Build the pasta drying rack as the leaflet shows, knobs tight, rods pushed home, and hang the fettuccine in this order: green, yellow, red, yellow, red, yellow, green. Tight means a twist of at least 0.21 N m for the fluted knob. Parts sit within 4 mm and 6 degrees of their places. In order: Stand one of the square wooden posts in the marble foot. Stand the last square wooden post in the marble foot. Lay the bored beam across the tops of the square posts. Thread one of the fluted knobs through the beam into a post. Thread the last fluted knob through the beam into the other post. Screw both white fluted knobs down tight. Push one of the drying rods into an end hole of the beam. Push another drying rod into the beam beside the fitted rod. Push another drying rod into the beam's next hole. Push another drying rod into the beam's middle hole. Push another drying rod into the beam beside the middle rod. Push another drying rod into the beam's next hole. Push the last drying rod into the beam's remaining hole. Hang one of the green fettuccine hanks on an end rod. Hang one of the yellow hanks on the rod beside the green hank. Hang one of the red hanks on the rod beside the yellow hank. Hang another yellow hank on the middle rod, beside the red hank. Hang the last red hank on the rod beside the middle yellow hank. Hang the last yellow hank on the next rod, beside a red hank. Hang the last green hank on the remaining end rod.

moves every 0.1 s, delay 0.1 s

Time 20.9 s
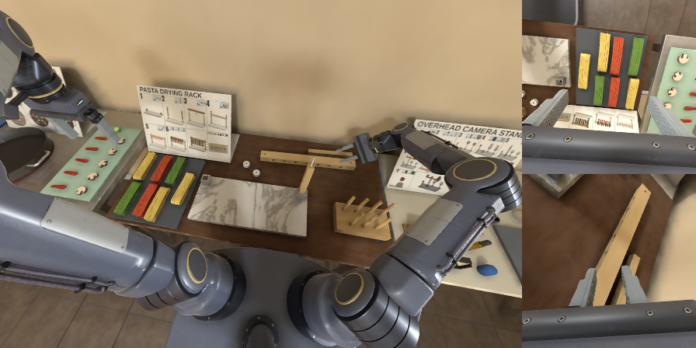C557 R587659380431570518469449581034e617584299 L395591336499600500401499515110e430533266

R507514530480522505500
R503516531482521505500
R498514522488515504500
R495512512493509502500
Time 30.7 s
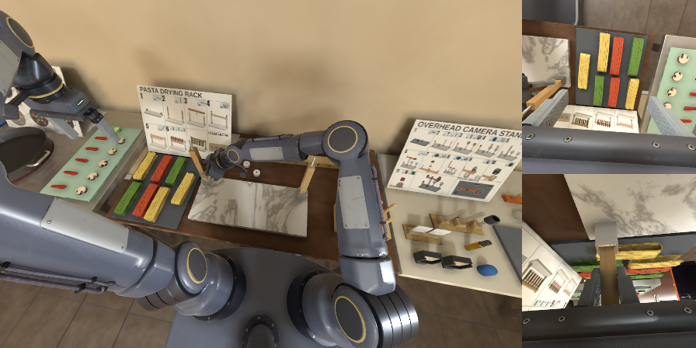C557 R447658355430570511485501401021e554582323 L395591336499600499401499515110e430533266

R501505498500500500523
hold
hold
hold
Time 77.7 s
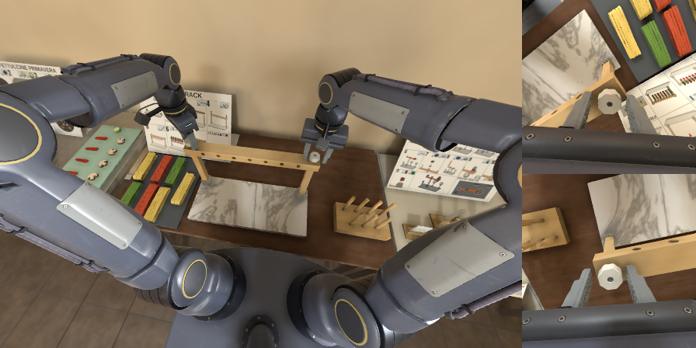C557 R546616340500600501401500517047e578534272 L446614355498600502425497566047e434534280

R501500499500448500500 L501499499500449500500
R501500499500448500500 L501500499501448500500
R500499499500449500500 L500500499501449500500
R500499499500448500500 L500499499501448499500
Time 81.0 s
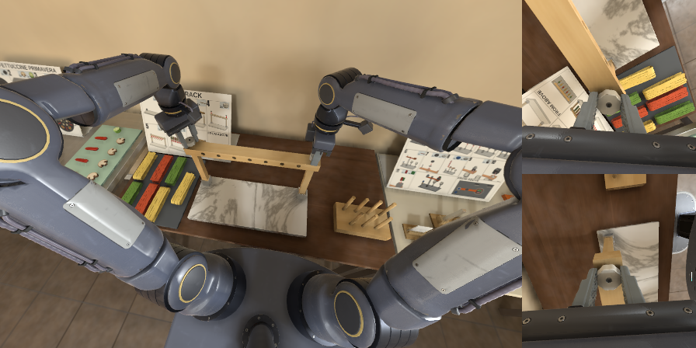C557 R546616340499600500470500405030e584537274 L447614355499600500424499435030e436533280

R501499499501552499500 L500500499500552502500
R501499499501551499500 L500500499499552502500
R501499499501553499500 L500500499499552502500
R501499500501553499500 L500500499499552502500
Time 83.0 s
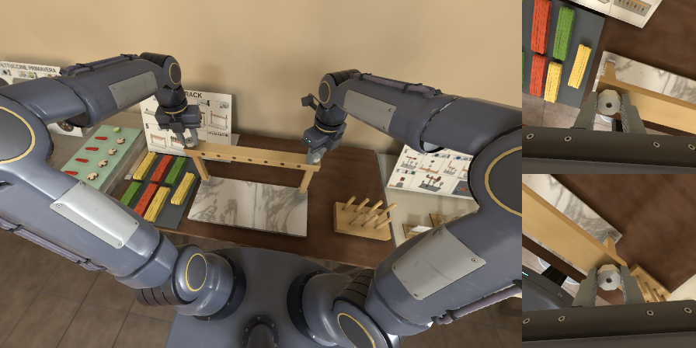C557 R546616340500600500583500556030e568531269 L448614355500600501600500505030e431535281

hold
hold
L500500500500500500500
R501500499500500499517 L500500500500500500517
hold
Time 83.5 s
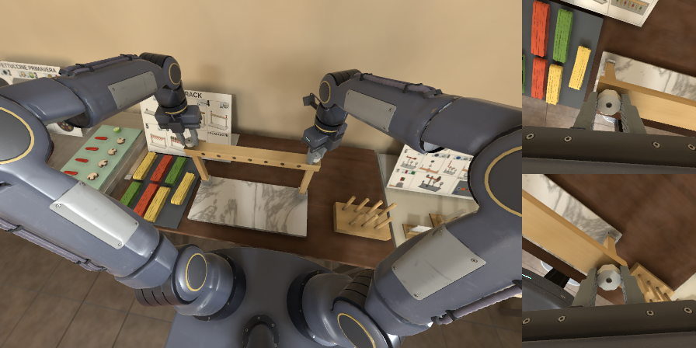C557 R546616340500600500584500554030e568531269 L448614355500600501600500503030e431535281

hold
R500499499
hold
hold
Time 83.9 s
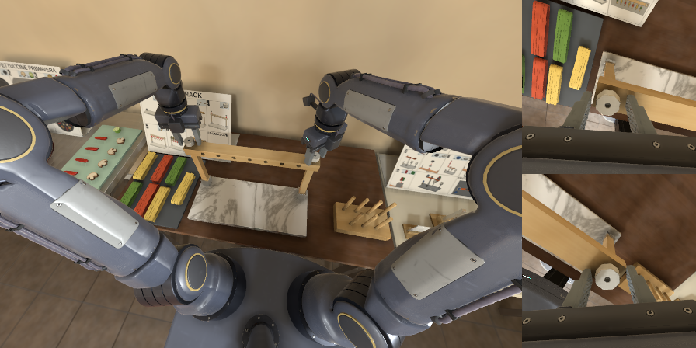C557 R546616340501600499584500554047e568531269 L447615356500600500600500503047e431535281

R500500498500496500500 L501499498501496501500
R501500498500478500500 L501499498501478500500
R501500498500459500500 L500499498501459500500
R501499499500450500500 L500499499501450500500
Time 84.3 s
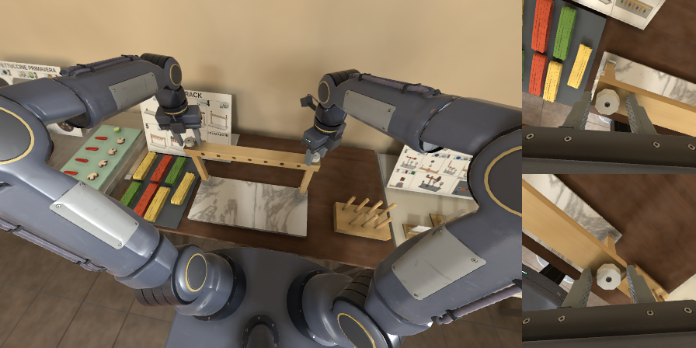C557 R546616340501600500576499565047e569531269 L448615355499600501599500517047e431535281

R501499499500448500500 L501499499501449499500
R501499499500448500500 L500499499501448499500
R500500499499448500500 L501499499501448499500
R500500499499448500500 L500499499501448500500
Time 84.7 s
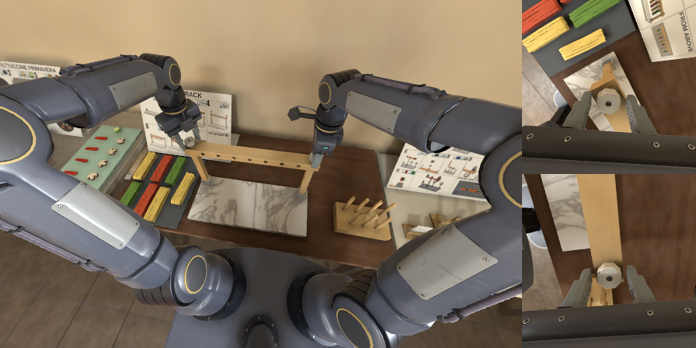C557 R546616340501600500509500600047e572532270 L447615355499600502559499581047e432535281

R500499499500448500500 L500500499500447500500
R500499499500447500500e511503503 L500500499500447499500
R501499499500448500500 L500499499501448499500
R501500499500448500500 L501499499501448500500
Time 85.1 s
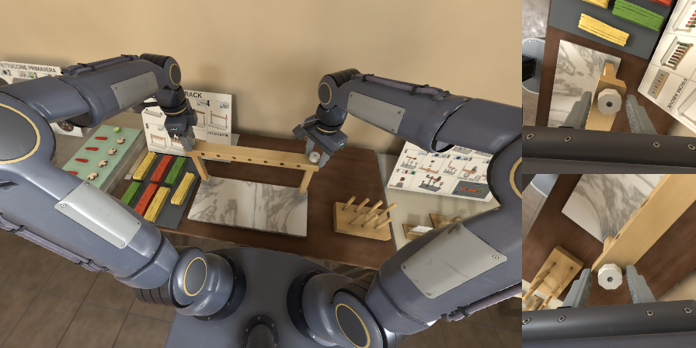C557 R546616340501600501435500576047e576533271 L447615355498600501484498599047e433534281

R500500498500448500500 L501499498501448500500
R500499499499449500500 L500499499501449499500
R500499499499447500500 L500499499501447499500
R500500499500448500500 L500500499501448500500
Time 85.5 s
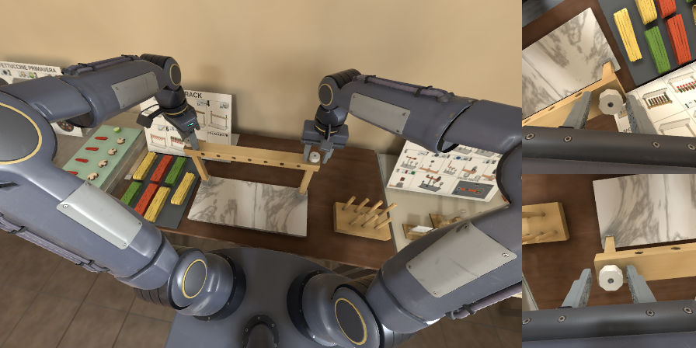C557 R546616340501600501400500508047e579534272 L447615355498600502419497558047e434534280

R500500499500447500500 L501500499501448500500
R501499499500447500500 L501499499501448499500
R501499499500448500500 L500499499501448499500
R500499499500448500500 L500499499501448499500
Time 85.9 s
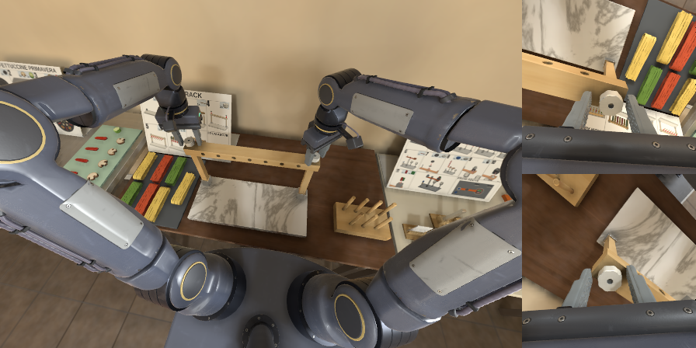C557 R546616340500600500424500435047e582536274 L447615355498600501401498485047e435533280

R500500499500448500500 L500499499501448499500
R500500499500448500500 L500499499501448500500
R500500498500447500500 L500499498501447500500
R500499498500448500500 L500499498501448499500
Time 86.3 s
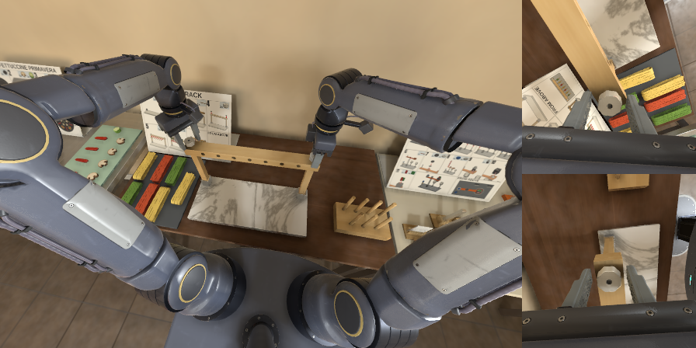C557 R546616340500600500493500400047e585537275 L447615355498600501442499419047e436533280

R500499499500448500500 L500499499501448499500
R500499499500447500500 L500500499501447499500
R501500499500448500500 L500500499501448499500
R501500499500448500500 L500499499501448500500
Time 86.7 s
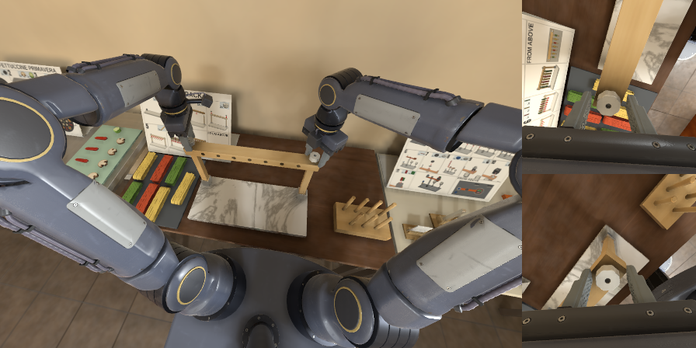C557 R546616340500600499565500424047e588539276 L447615355499600500516501401047e437533280

R500499499500451500471 L501499499501451500471
R500499499500469500500 L501499499500469499500
R500500499500489500500 L500499498500489499500
R500500499
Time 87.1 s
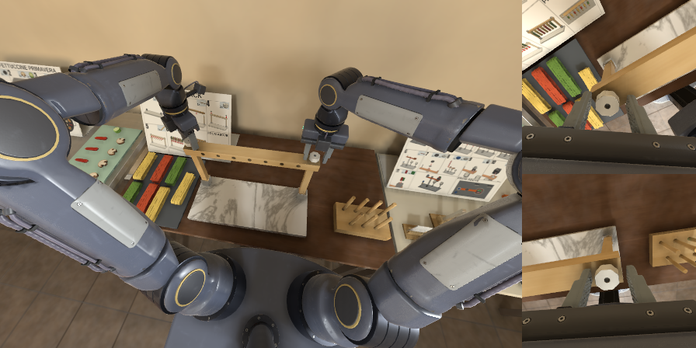C557 R546616340500600499598500479047e591541278 L448615355499600500572501431047e439532280

hold
hold
hold
hold
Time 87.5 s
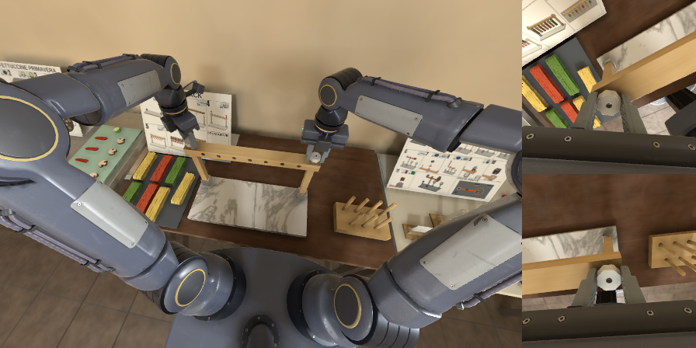C557 R546616340500600499598500481031e591541278 L448615355500600500573501432031e439532280

R500499499500503500500 L500499499500503501500
R500499499500522500500 L500500499500522501500
R500499499501542500500 L500500499500542501500
R500499499501551500500 L500500499500551501500
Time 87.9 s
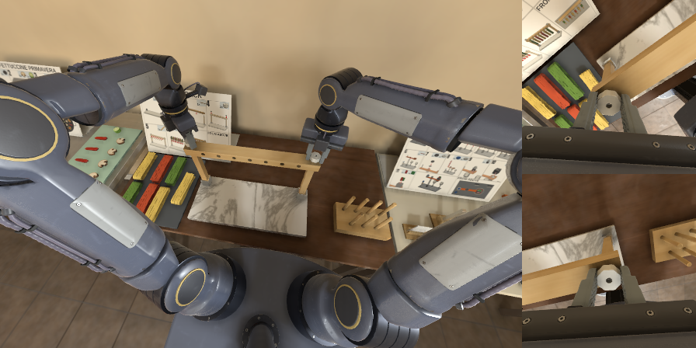C557 R546616340500600499591500459031e590540277 L448615355499600500556501417031e438532280

R500499499501551500500 L500500499499551501500
R500499499501552500500 L500500500499552501500
R500500499501552500500 L500500499500552501500
R500500499501552500500 L500500499500552501500
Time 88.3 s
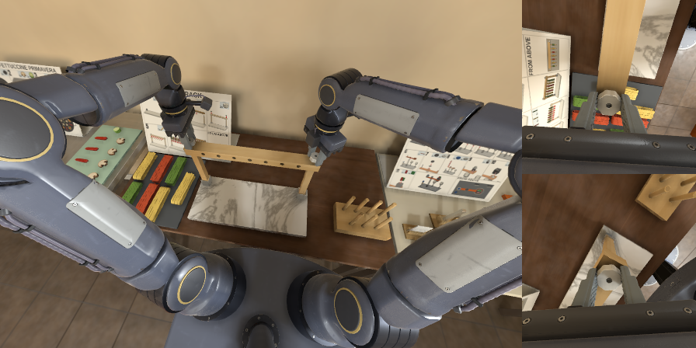C557 R546616340500600500537500407031e587538276 L447615355499600500483500402031e437533280

R501499499501554500500 L500500499500553501500
R501499500501554500500 L500500500499553501500
R501499500501553500500 L500500499499553501500
R501499499501552499500 L500500499500552501500
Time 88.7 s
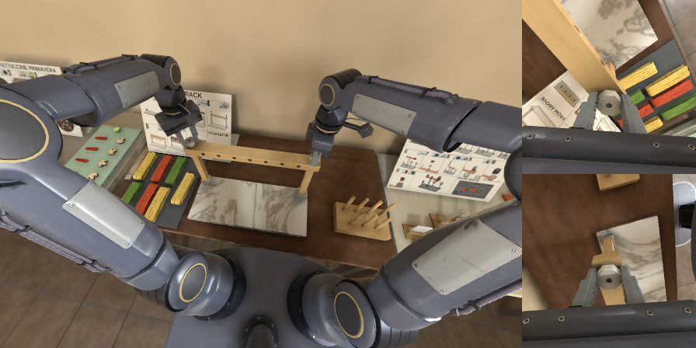C557 R546616340499600500468500405031e584536274 L447615355498600500424499435031e436533280

R500499499501553499500 L500500499500553501500
R500500499501552499500 L500500499500552501500
R501500499501552499500 L501500499500552502500
R501500499501553499500 L501500499500553502500
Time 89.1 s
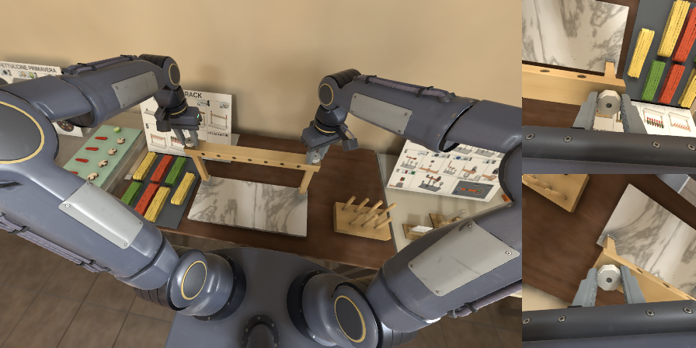C557 R546616340500600500406500465031e580535273 L447615355499600501402499518031e434534280

R501500499500552499500 L500500499500552502500
R501500499500553499500 L500500499500553501500
R501500499500553499500 L500500499500553501500
R501500499500552499500 L500500499500552502500
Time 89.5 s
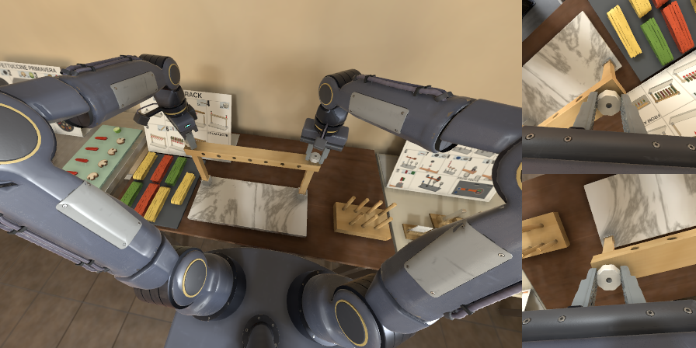C557 R546616340500600501409500542031e577534272 L447615355499600501444498583031e433534280

R501500499500552499500 L500500499500552502500
R501500499500552499500 L500500500500552501500
R501500499500552499500e496499500 L500500500500552501500
R501500499500552499500 L500500499500552501500
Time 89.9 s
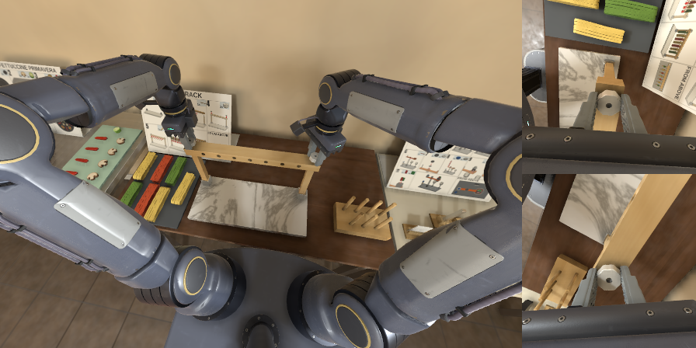C557 R546616340500600500465500594031e574533271 L447615356499600501519499598031e432534281

R501500498500552499500 L501500499500552501500
R501500498500552500500 L500500499500552501500
R501500499500553500500 L500500499500553501500
R501500499500553500500 L500500498500553501500
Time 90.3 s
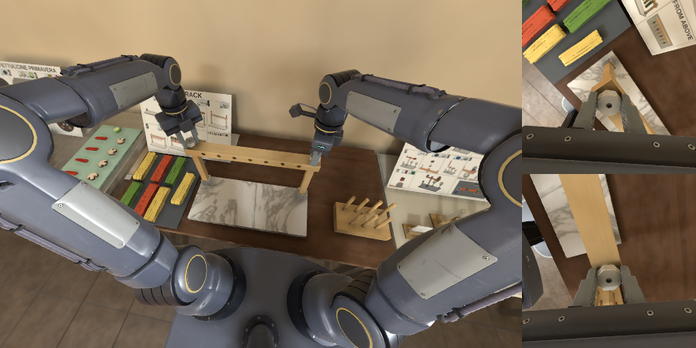C557 R546616340500600500542500591031e572532270 L447615356499600501583500556031e431535281

R500500499500549499500 L500500498499549501500
R500500499501531499500 L500500499500531501500
R501500499501512499500
hold
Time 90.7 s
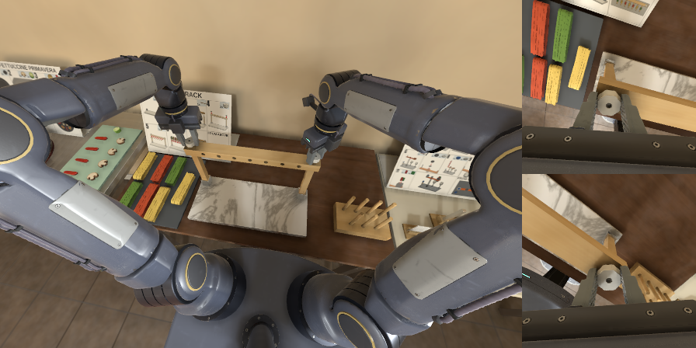C557 R546616340500600499584500554031e569532270 L448615355500600501600500503031e430535281

L500500499500500501500
hold
hold
R501500499500500499516 L500500499500500501516
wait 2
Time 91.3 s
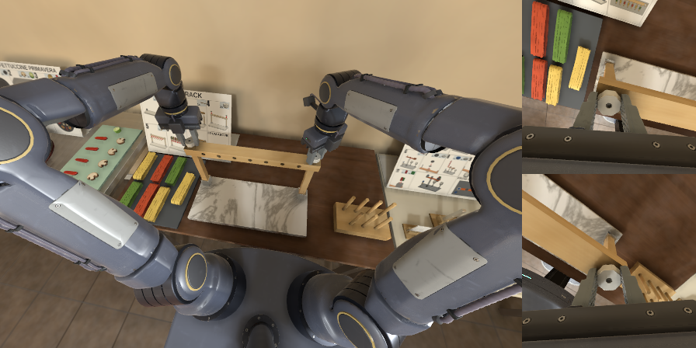C557 R546616340500600499585500553031e569532270 L448615355500600501600500502031e430535281

hold
R500499499
hold
R500499499501496500500 L501499499500496500500
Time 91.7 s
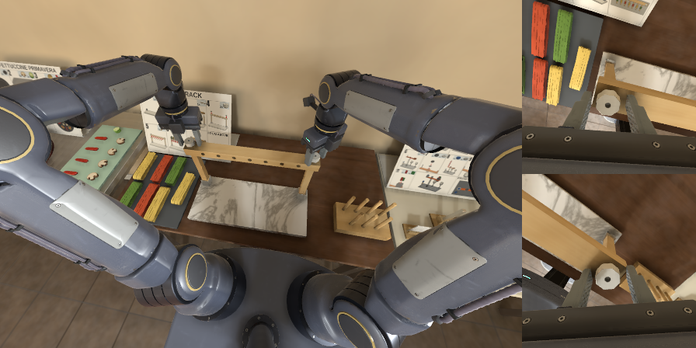C557 R546616340501600499585500553047e569532270 L448615355499600501600501502047e430535281

R500500499500478500500 L501499499501478500500
R501500499500459500500 L500499499501459500500
R501499499500450500500 L501499499501450499500
R501499498500448500500 L501499499501448499500
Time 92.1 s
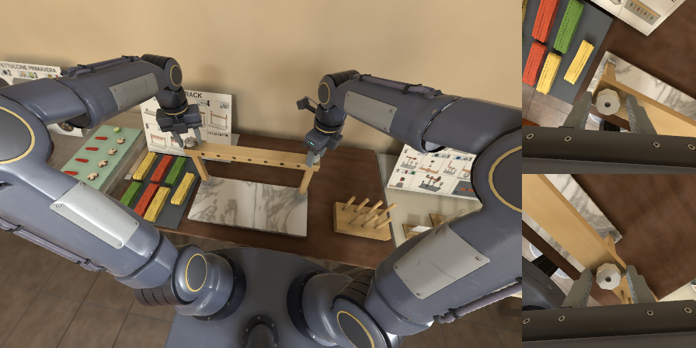C557 R546617340501600500564500577047e570532270 L448615355499600501594501533047e431535281

R500499498500447500500 L501499498501447499500
R500500498500447500500 L500499498501447500500
R501500499499448500500 L500499499501448500500
R501500499499448500500 L500499499501448499500
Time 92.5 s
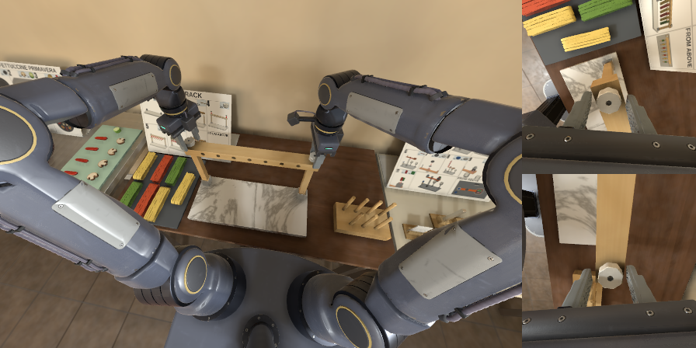C557 R546616340501600501490500600047e574533270 L447615355499600502543499590047e432535281

R500500499500449500500 L500500499501449499500
R500499499500448500500 L500499499501448499500
R501499499500448500500 L501499499500448499500
R500500499500449500500 L500499500500448500500
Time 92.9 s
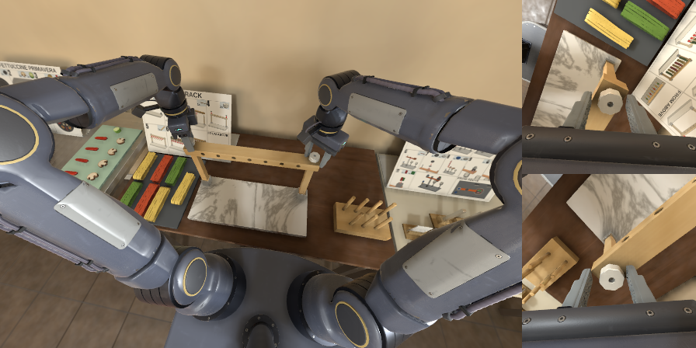C557 R546616340501600501423500563047e577534271 L447615355498600502466497594047e433534280

R500500499500449500500 L500499500501449500500
R500499499500447500500 L500499499501448500500
R500499499499447500500 L501500498501447499500
R501499499500448500500 L501500499501447499500
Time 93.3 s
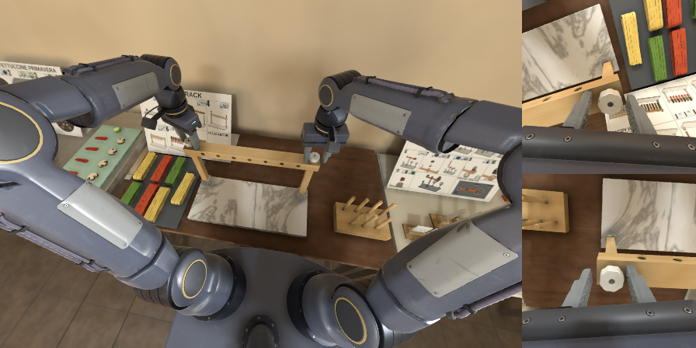C557 R546616340500600501400500491047e580535272 L447615355497600501410497544047e434534280

R501500499500447500500 L500499499501447499500
R500500499500447500500 L500499499501447500500
R500500499500448500500 L500499498501448500500
R500499499500448500500 L500500499501448499500
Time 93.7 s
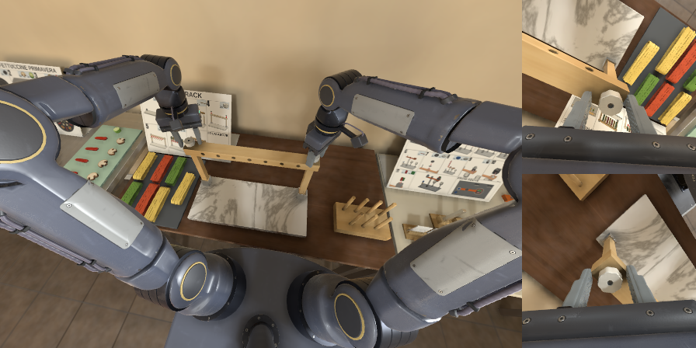C557 R546617340500600500436500423047e582536274 L447615355498600501406498466047e435533280

R500499498500449500500 L500499499501449499500
R500499499500448500500 L500499499501448499500
R500499499500449500500 L500499499501449499500
R500499499500447500500 L500500499501447499500
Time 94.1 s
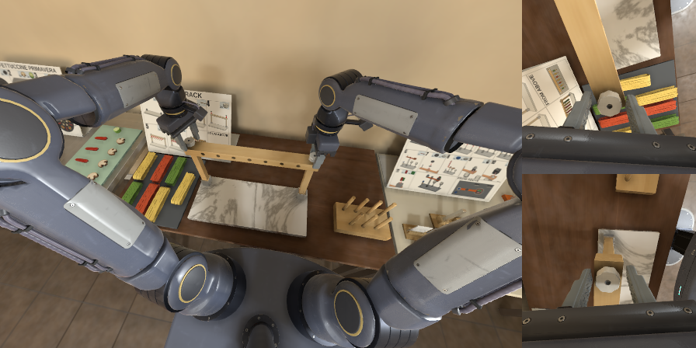C557 R546616340499600500509500400047e585537275 L447615355498600500456500410047e436533280

R501500499500448500500 L501499499501448500500
R500500499500448500500 L500499498500448500500
R500499499501448500500 L500499498501448499500e507498501
R500499499500451500471e510507505 L500500499501452499471
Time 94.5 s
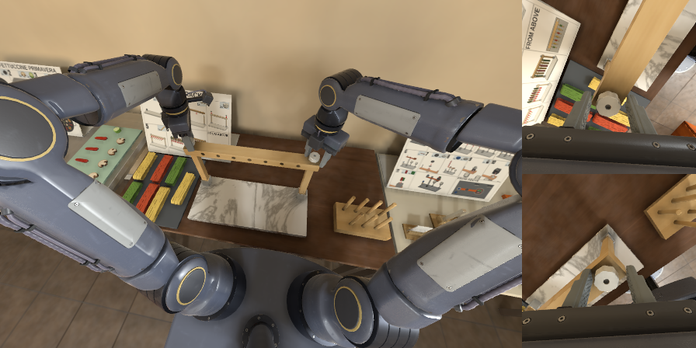C557 R546616340500600499577500436047e588539277 L448615355498600500533500406047e438533281

R501500498500470500500 L501499499501470500500
R500500499500490500500 L500499499500489500500
hold
hold
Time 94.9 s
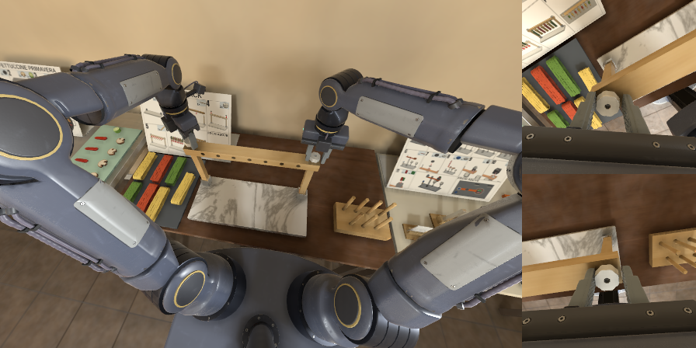C557 R546616340500600499598500478031e591541278 L448615355499600500572501431031e439532280

hold
R500499499500504500500 L501499499500504500500
R500499499500522500500 L501499499500523501500
R500499499501541501500 L500499499500543501500
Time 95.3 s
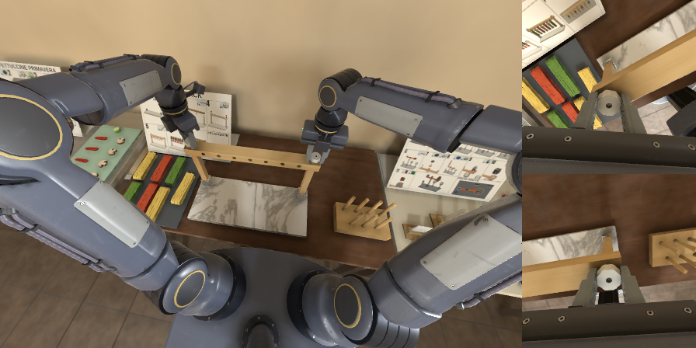C557 R546616340501600499597499476030e591541278 L448615355499600500571501429030e439532280

R501499499501549500500 L500500499499552501500
R500499499501551500500 L500500499499554501500
R501499499501552500500 L500500499499554501500
R501499499501551500500 L499500498499554501500
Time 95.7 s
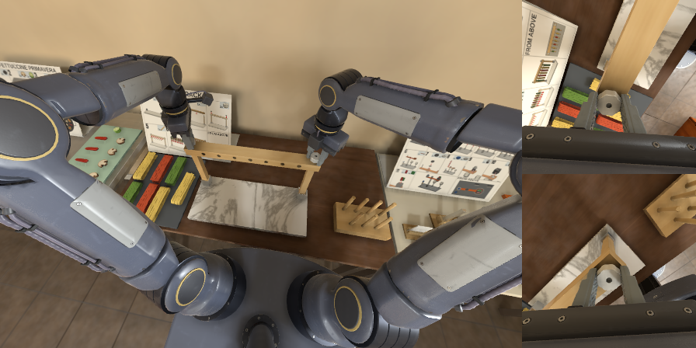C557 R546616339500600499560500420030e588539276 L448615355499600500507500400030e438533280

R501499500501551500500 L499500499500553501500
R500499500501552499500 L499500499500554501500
R500499499501552499500 L500500499499555501500
R501499499501552499500 L500500499499555502500
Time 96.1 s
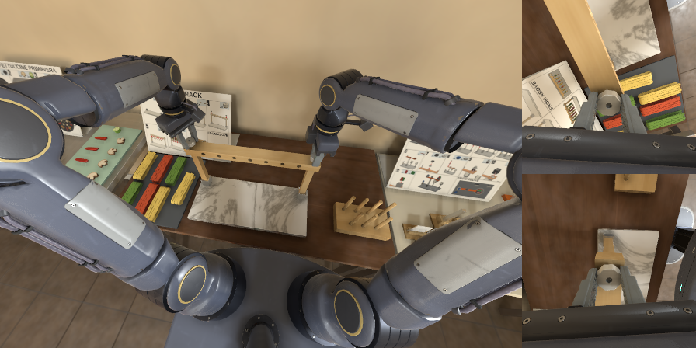C557 R546616340499600500488500401030e585537275 L447615354499600500433500425030e436533280

R501499499501552499500 L500500499500555502500
R501499499501551499500 L500500499500554501500
R501499500501551499500 L500500499499554501500
R501499500501551499500 L501500499499553502500
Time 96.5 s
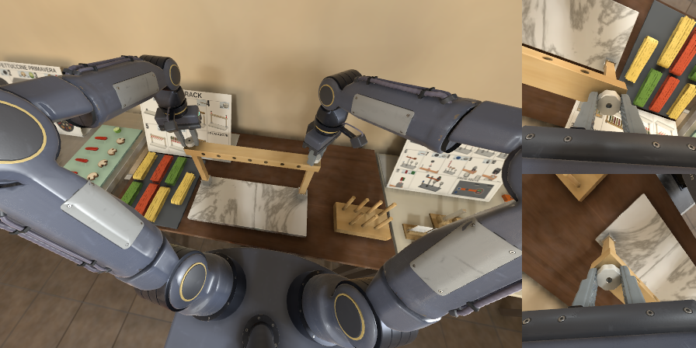C557 R546616340499600500422500438030e582536273 L447615355499600501400499498030e435533280

R501499499501551499500 L501500499500553502500
R501499499501552499500 L500500499500554502500
R501499499500551499500 L499500499500554502500
R501499499500550499500 L499500499500553502500
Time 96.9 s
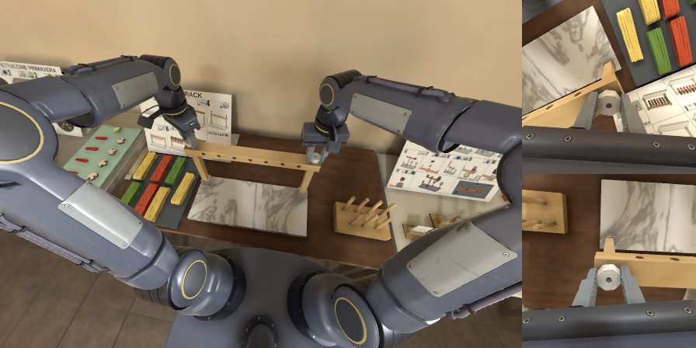C557 R546616340499600501401499511030e579534272 L447615355499600501430498571030e434534280

R501499499500552498500 L500500499500554502500
R501499499500552498500 L500500499500555502500
R501499499500552499500 L500500500500554501500
R501500499500552499500 L501500499500554501500
